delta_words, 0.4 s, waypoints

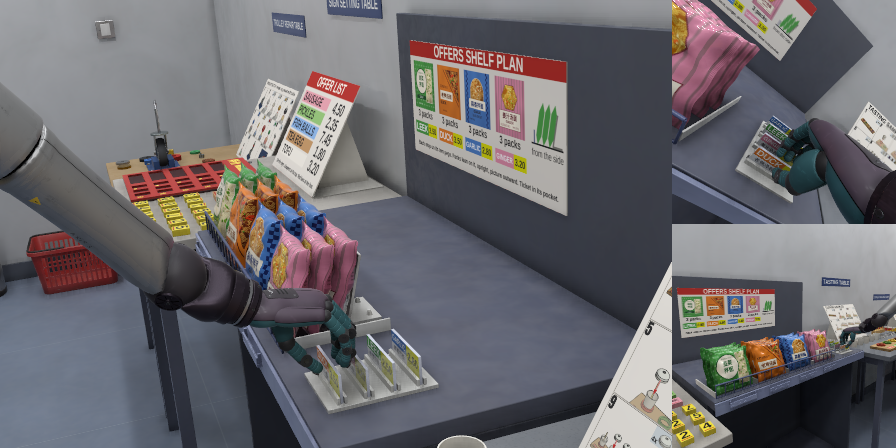R -54 480 966, 32 94 11, 89 -34 30, 16, tips 15 31 124, 21 62 125, 4 62 125, -13 63 122, -28 65 110. Base. Camera 527, -3 30 95, 100 8 0

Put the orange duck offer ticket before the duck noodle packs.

R down 4 close 5t500505500i500496500m500495500r500494500l500494500 B500500500
